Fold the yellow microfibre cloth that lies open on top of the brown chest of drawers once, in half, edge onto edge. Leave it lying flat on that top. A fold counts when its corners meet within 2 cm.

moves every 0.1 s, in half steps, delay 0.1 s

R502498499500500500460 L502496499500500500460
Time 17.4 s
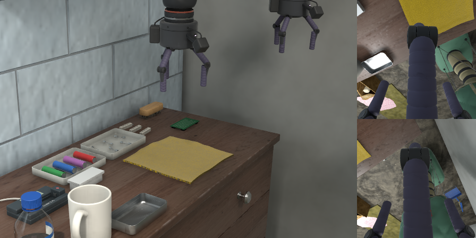C521 R576581606500600500553500585102e650476588 L502590545500600500553500584102e559493489

R492506488500494500460 L506504498500502500460
R475518475500484500460 L511512496500506500460
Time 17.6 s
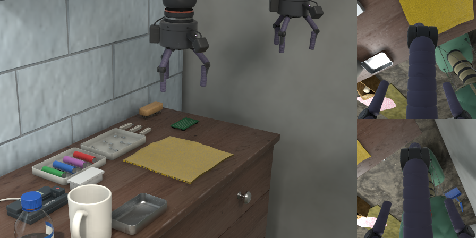C521 R576581607500600500553500585102e650476588 L502590545500600500553500585102e559493489

R457532457500472500460 L517526494500510500500
R445544447500462500460 L520534491500512500500
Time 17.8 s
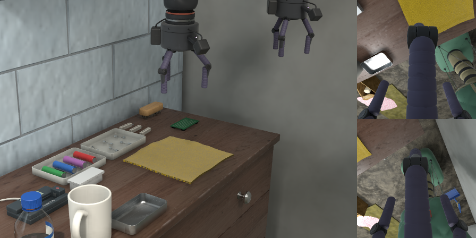C521 R573584603500600500547500588068e646478587 L503592545500600500556500583099e559493489

R438550440500458500466 L523540493500514500460
R438554438501456502500 L523540493500516500460
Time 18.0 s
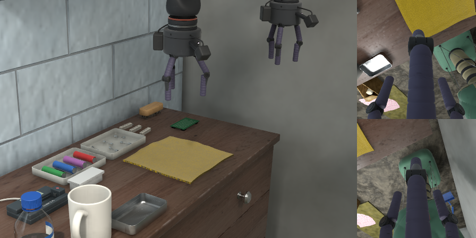C521 R568588599501600500536500593062e641480587 L505596544500600500559500581066e559493488

R438552440501456502500 L523542493500516500468
R441552443501454502500 L523542493500516500500
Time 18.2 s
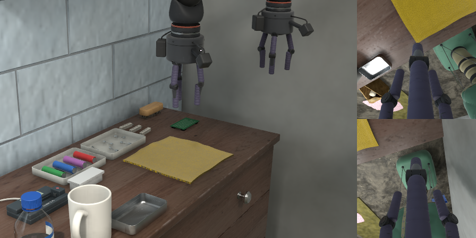C521 R562593594501600500523500597062e634483586 L507599544500600500563500578036e558494488

R445554449501454502500 L521542493500516500500
R450554449500454500500 L521542493500516500500
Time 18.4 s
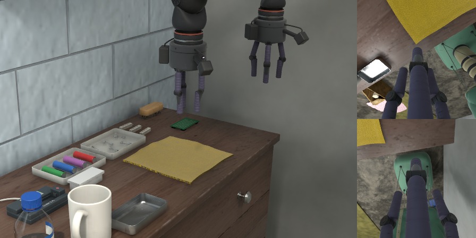C521 R557598589501600500510500600047e629486584 L508603543500600500566500575034e558495489

R451554453499456503500 L519544494500516500500
R453554454498456501500 L519544494501516502500
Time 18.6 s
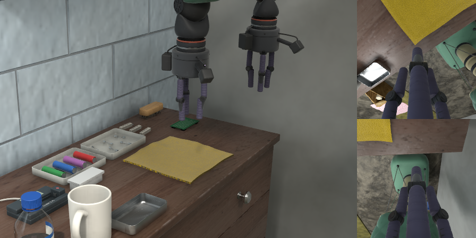C521 R553603585501600500497500600034e623489583 L510607543500600500570500572034e557496489

R457554457499456503500 L519544494501516502500
R460554461501456502500 L520544496500516500500
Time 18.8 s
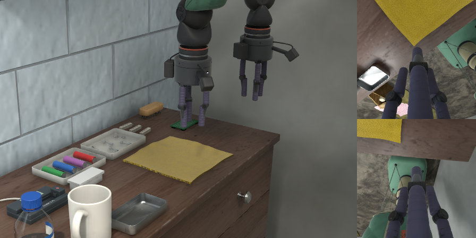C521 R549608582501600500484500599034e618493582 L511611542500600500573500568034e557497489

R463552464501454502500 L518544496500516500500
R466552467501454502500 L516544497500518500500
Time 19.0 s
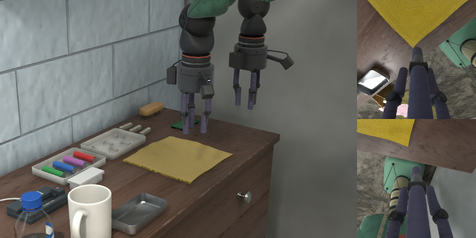C521 R546611579500600500474500597034e616494581 L512614542500600500575500566034e556497489

R469554470501454502500 L513544496500518500500
R472554471500456500500 L513546496500518500500
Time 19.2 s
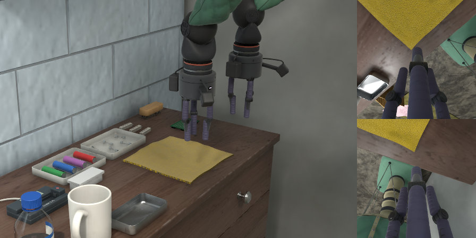C521 R542617576500600500458500591034e610500579 L514619542500600500580500560034e555500490

R475554475500456500500 L513546496500516500500
R477552476500456500500 L511546496501516502500
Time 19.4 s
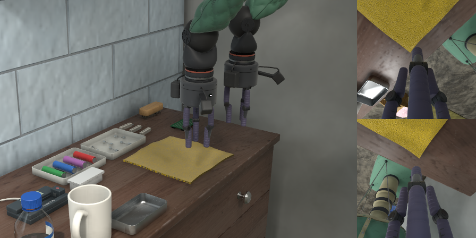C521 R540622573501600500447500585034e606504578 L514623541500600500583500556034e554502491

R480552479499456503500 L510546499501516502500
R484552482499456503500 L510546499500518500500
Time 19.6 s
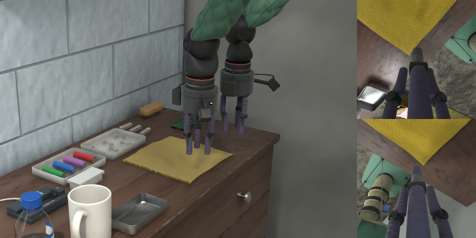C521 R538627572501600500436500577034e603507577 L515628541500600500585500553034e553504492

R487550485501458502500 L508542499500516500500
R491542490501464502500 L506534498500514500500
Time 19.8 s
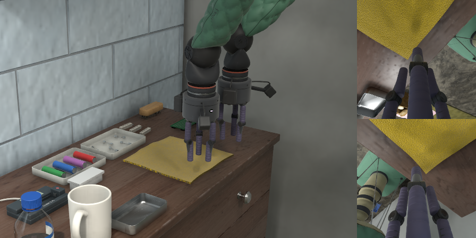C521 R537630571500600500429501571034e602509577 L516631541500600500587500549034e552505492

R494528494501474502500 L506524498500510500500
L506512498
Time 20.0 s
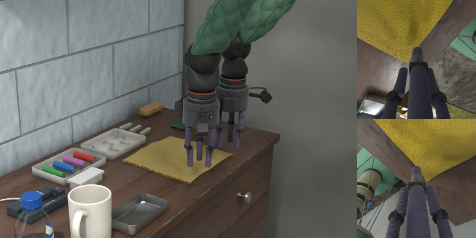C521 R536635570500600500421500561034e600513576 L516634541500600500589500545034e551508493

hold
hold
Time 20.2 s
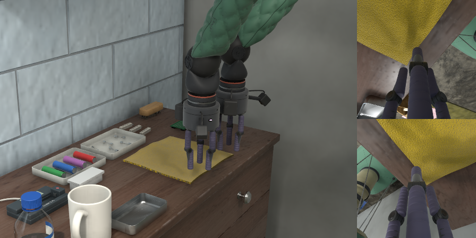C521 R535635569500600500420500560034e599513576 L516635541500600500590500544034e551509493

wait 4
R504494499 L504494501
L504492501
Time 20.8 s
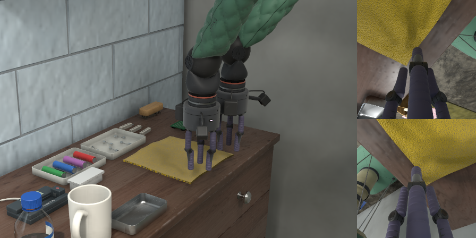C521 R536635569500600500420500560034e599513576 L516635541500600500590500544034e551509493

hold
hold
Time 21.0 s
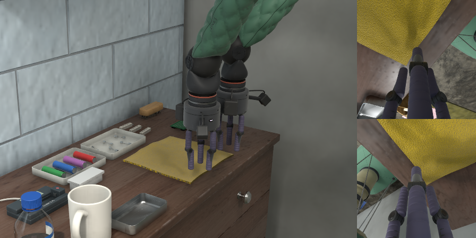C521 R536635569500600500420500560034e599513576 L516635541500600500590500544034e551509493

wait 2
R503506501 L500506500
R503520501 L498520501
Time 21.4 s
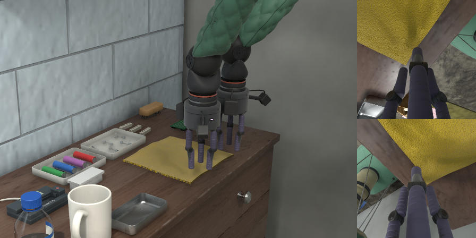C521 R536635569500600500420500560034e599513576 L516635541500600500590500544034e551508493

R503534503 L498534501501500502500
R501538502 L499536503
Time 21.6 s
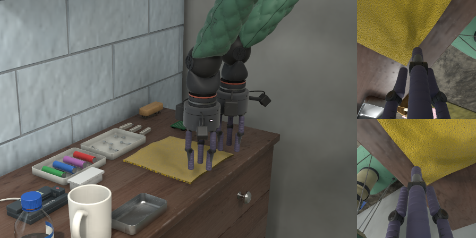C521 R536637569500600500420500560034e599515576 L516637541500600500590500544034e550511494

R501532502 L501532502
R504526501499500498500 L501522502
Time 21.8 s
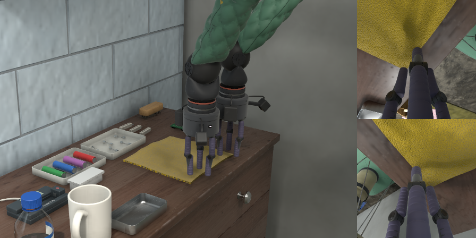C521 R535640570500600500420500560034e597518576 L516640541500600500590500544034e549513495

R504516501 L504514501
R503506501500500500500 L504506499
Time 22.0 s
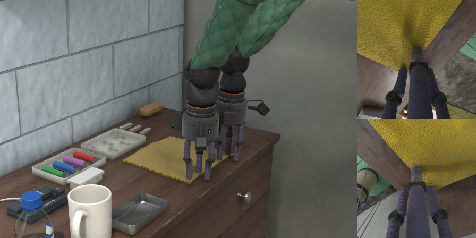C521 R536643570500600500420500560034e597519576 L516642541500600500590500544034e549514495

hold
hold
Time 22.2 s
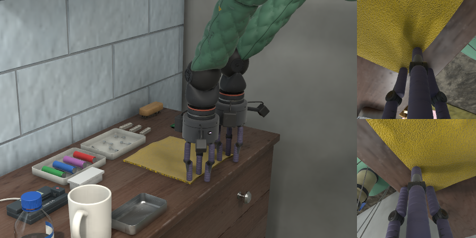C521 R535643570500600500420500560034e597519576 L516643541499600500590501544034e549514495

R504504501500500500490 L504502499499500498490
L504502501
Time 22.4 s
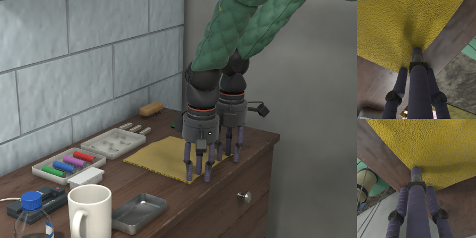C521 R535643570500600500420500560034e597519576 L516643541499600500590501544034e549514495

R502504499 L503502501
hold
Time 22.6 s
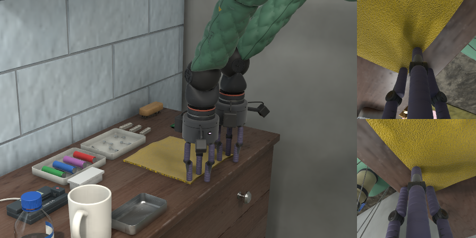C521 R535643570500600500420500560034e597519576 L516643541500600500590500544034e548514495

L503504501500500500500
hold
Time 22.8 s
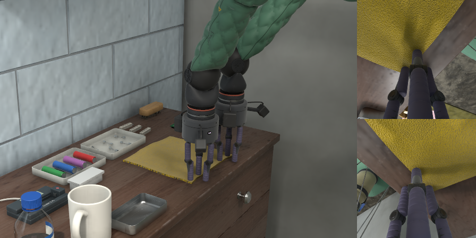C521 R535643570500600500420500560024e597519576 L515643542500600500590500544025e548515495

R506504500499500498492 L506502498500500500491
R504504499 L504502501
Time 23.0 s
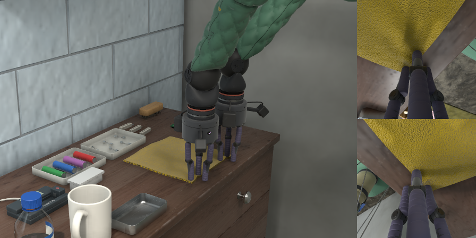C521 R535643570500600500420500560018e597519576 L515643542499600501590500544018e548515495

R504504499499500498491 L504502501499500498491
R501504497 L503502503
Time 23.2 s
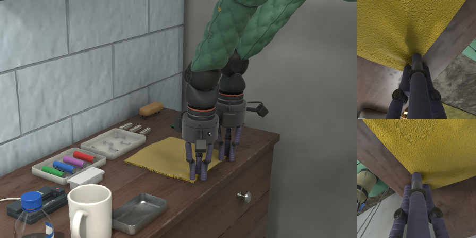C521 R535643570500600500420500560010e597520576 L516643542500600501590500544010e548515495

R499504498499500498490 L502502506498500501495
R497504497 L502502506498500501500
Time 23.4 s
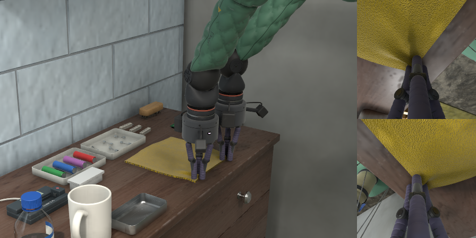C521 R534643570500600500420500560007e597520576 L516643542500600501590500544007e548515495

R497504499 L502502506
R497504499500500500500 L502502506
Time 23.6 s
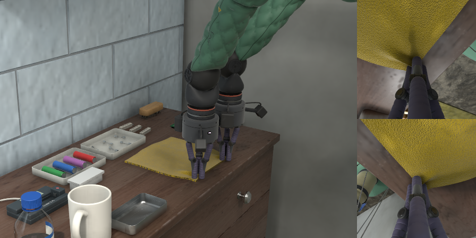C521 R534643569500600500420500560005e596520576 L516643543500600500590500544006e548515496

R496504499 L502504508
R497506499 L502504506
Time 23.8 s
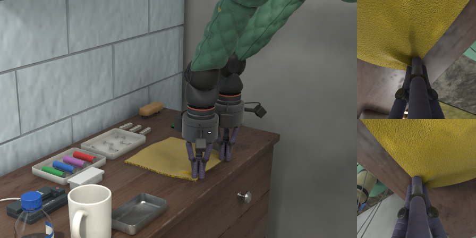C521 R533643569500600500420500560005e596521576 L516643544500600500590500544006e548515497

hold
hold
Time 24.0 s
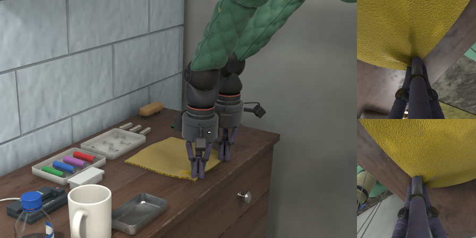C521 R533643569500600500420500560004e596521576 L515643544499600500590500544006e549516497

R502502499 L503500501
R498486501 L499486504
R491468505 L492466509
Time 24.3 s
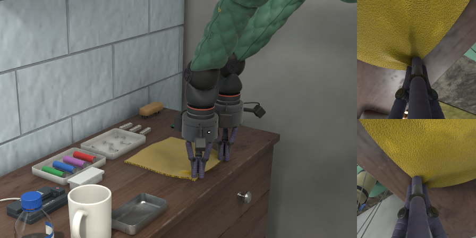C521 R533643569500600500420500560005e596521576 L515643544500600500590500544006e548516497

R478446516 L478446518
R464432526 L464432525
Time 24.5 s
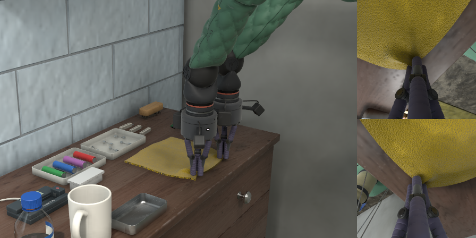C521 R531640570500600500420500560005e596519576 L514639545500600500590500544006e549513497

R449436538 L448436534
R437450546 L436450542
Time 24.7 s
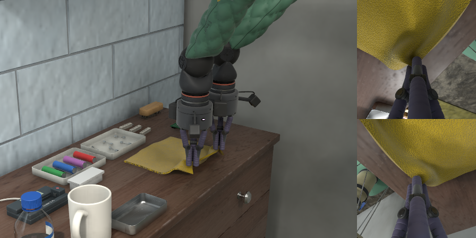C521 R527634573500600500420500560005e596518576 L510634548499600500590500544006e550512497

R430472550 L430472548
R427490553 L426490550
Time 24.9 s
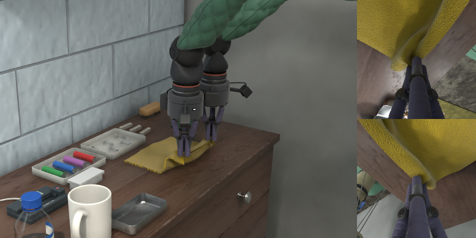C521 R521631577500600499420501560005e595521576 L504631552500600500590500544006e549515500

R429512553 L427512547
R434528549 L432528543
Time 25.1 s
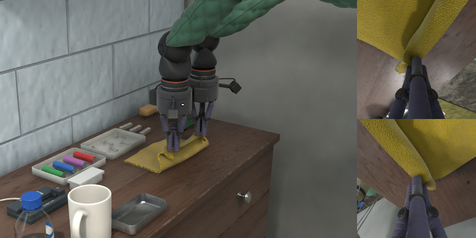C521 R516631581501600499420501560005e593524576 L499631555500600500590500544006e548517501

R451540537 L450538533
R468538525 L467538521
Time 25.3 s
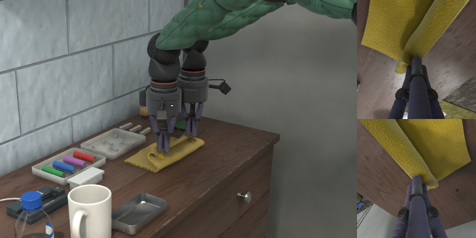C521 R510635585501600499420501560005e589537576 L492635559501600500590500544006e546528507

R487526513 L485524511
L495510504
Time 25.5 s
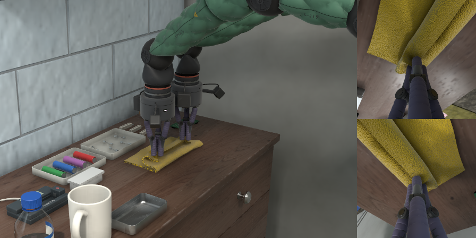C521 R508637587501600499420501560005e588540575 L490637560500600500590500544006e546530508

hold
hold
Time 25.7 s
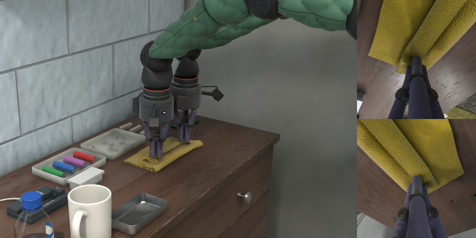C521 R508638587500600499420500560005e588542575 L490638561500600500590500544006e545532508

R494498506 L497498503
R487498511500500500529 L490496508500500500528
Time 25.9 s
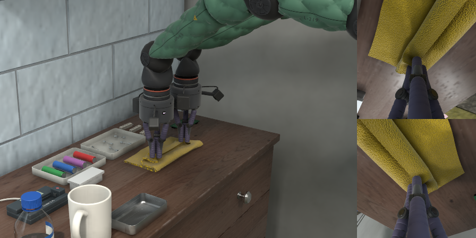C521 R507638587500600500420500560005e588543575 L490638561500600500590500544006e545533508

R489498510
hold
